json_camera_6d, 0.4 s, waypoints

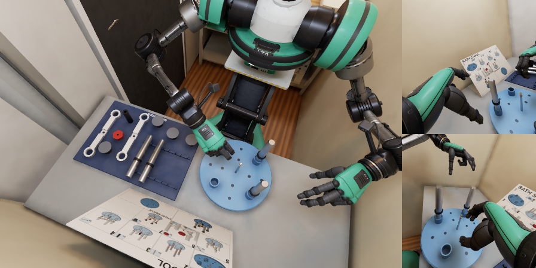R 79 44 687, 40 40 83, 48 68 -55, 48, tips 15 15 124, 23 78 125, 6 78 125, -10 39 65, -22 39 59. L 301 147 560, -60 37 71, 61 -36 71, 96, tips 15 12 123, 24 -105 124, 6 -106 125, -10 -40 66, -22 -39 60. Base. Camera 804, 2 -45 -89
{"right": {"position": [0.079, 0.044, 0.687], "rotation": [0.785, -0.614, -0.081, 0.477, 0.682, -0.554], "gripper": 0.048, "thumb": [0.015, 0.015, 0.124], "index": [0.023, 0.078, 0.125], "middle": [0.006, 0.078, 0.125], "ring": [-0.010, 0.039, 0.065], "little": [-0.022, 0.039, 0.059]}, "left": {"position": [0.301, 0.147, 0.560], "rotation": [-0.516, -0.857, 0.005, 0.609, -0.362, 0.706], "gripper": 0.096, "thumb": [0.015, 0.012, 0.123], "index": [0.024, -0.105, 0.124], "middle": [0.006, -0.106, 0.125], "ring": [-0.010, -0.040, 0.066], "little": [-0.022, -0.039, 0.060]}, "base": [0.000, 0.000, 0.000]}

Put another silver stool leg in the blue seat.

{"right": {"position": [-0.016, 0.043, 0.713], "rotation": [0.692, -0.628, 0.357, 0.713, 0.517, -0.473], "gripper": 0.048, "thumb": [0.015, 0.015, 0.124], "index": [0.023, 0.078, 0.125], "middle": [0.006, 0.078, 0.125], "ring": [-0.010, 0.040, 0.066], "little": [-0.022, 0.039, 0.060]}, "left": {"position": [0.301, 0.147, 0.559], "rotation": [-0.516, -0.857, 0.005, 0.609, -0.362, 0.706], "gripper": 0.096, "thumb": [0.015, 0.012, 0.123], "index": [0.024, -0.105, 0.124], "middle": [0.005, -0.106, 0.125], "ring": [-0.010, -0.040, 0.066], "little": [-0.021, -0.039, 0.060]}, "base": [0.000, 0.000, 0.000]}
